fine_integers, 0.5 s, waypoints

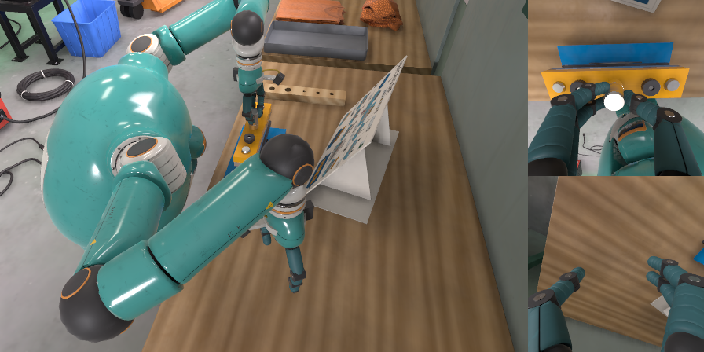R 286 -464 213, 0 -1 -100, -11 99 -1, 86, tips 0 -52 145, 12 51 147, -12 51 147. L 325 -14 197, 2 -1 -100, -47 -88 -1, 16, tips 0 17 145, 12 -16 146, -12 -16 146. Base. Camera 178 -807 784, 15 69 -71, 97 -23 -1
28558,-46407,21296,-1767,31363,-187,8615,0,-5228,14547,1151,5094,14672,-1152,5100,14672,32542,-1406,19724,30458,-7671,361,1586,0,1680,14523,1152,-1610,14614,-1151,-1622,14618,0,0,0

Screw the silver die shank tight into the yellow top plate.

28448,-46369,21301,-1768,31361,-193,8664,0,-5249,14544,1152,5129,14670,-1152,5134,14670,32334,-1273,19748,21100,-23162,317,143,0,-1505,12732,1152,857,13508,-1151,869,13458,-3,-7,4
